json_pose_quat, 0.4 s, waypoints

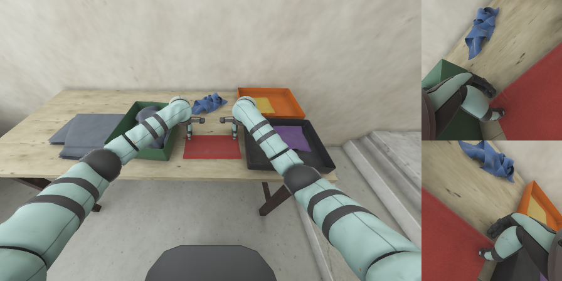R 628 -115 818, -25 2 -97, 96 -11 -26, 33, tips 12 17 104, 18 62 106, 4 63 105. L 624 102 820, -26 -2 -97, -96 -10 26, 34, tips 12 -16 104, 18 -62 105, 3 -62 105. Base. Head 0 40. Camera 165 0 1327, 64 0 -76, 0 -100 0
{"right": {"position": [0.628, -0.115, 0.818], "rotation": [0.094, -0.738, -0.662, 0.088], "gripper": 0.033, "thumb": [0.012, 0.017, 0.104], "index": [0.018, 0.062, 0.106], "middle": [0.004, 0.063, 0.105]}, "left": {"position": [0.624, 0.102, 0.820], "rotation": [0.095, 0.735, -0.666, -0.089], "gripper": 0.034, "thumb": [0.012, -0.016, 0.104], "index": [0.018, -0.062, 0.105], "middle": [0.003, -0.062, 0.105]}, "base": [0.000, 0.000, 0.000], "head": [0.000, 0.699]}

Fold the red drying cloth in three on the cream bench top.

{"right": {"position": [0.622, -0.115, 0.817], "rotation": [0.095, -0.738, -0.662, 0.089], "gripper": 0.021, "thumb": [0.012, 0.022, 0.104], "index": [0.018, 0.056, 0.106], "middle": [0.004, 0.057, 0.105]}, "left": {"position": [0.620, 0.102, 0.817], "rotation": [0.097, 0.736, -0.665, -0.087], "gripper": 0.022, "thumb": [0.012, -0.022, 0.104], "index": [0.018, -0.056, 0.105], "middle": [0.003, -0.055, 0.105]}, "base": [-0.001, 0.000, 0.000]}
